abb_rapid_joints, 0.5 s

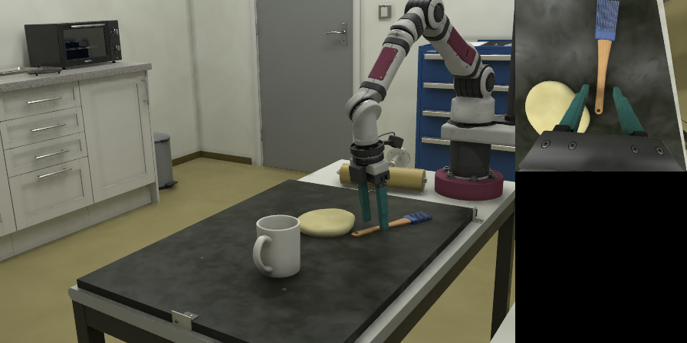R joints 10 49 87 -14 61 -2, 425 -65 28, -13 6 -99, 43 90 0, 46. Camera 1503 445 479, -77 -58 -27, -59 80 -4
MoveAbsJ [9.8,48.8,86.8,-14.0,61.3,-2.3], vmax, fine, tool0;
g_MoveTo 46.3;

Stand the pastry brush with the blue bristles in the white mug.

MoveAbsJ [9.7,50.1,87.3,-13.2,58.9,-1.6], vmax, fine, tool0;
g_MoveTo 6.3;
